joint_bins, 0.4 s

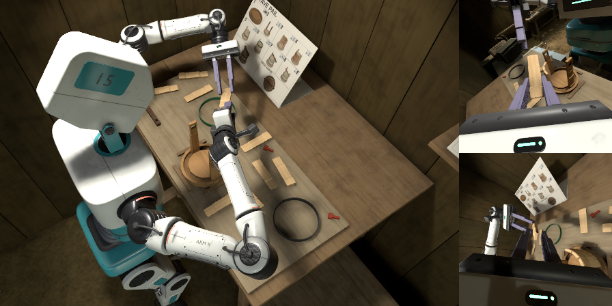R joints 122 55 -101 133 -105 33 118, 446 -12 316, 54 72 -43, -2 -50 -87, 30. L joints 99 35 -94 55 -23 96 -104, 506 107 265, -36 -79 -49, -81 53 -25, 32. Torso joints 380. Base. Camera 2 -705 1299, 30 47 -83, 84 -54 0

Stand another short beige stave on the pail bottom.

128 128 128 128 128 128 128 60 130 127 122 132 139 115 134 0 128 128 128 128
